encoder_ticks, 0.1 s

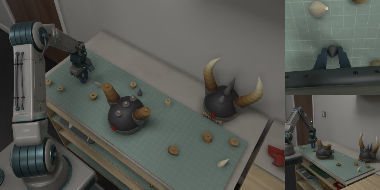R joints -44 52 -15 93 19 37 106, 525 309 30, 1 0 -100, -100 -5 -1, 25. Torso joints 558. Base. Camera 9 -441 1042, 49 34 -80, 59 -80 2
1550,2645,1882,3102,2266,2469,3259,25,558,0,0,2048

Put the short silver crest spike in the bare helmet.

1548,2616,1875,3120,2261,2481,3257,14,558,0,0,2048
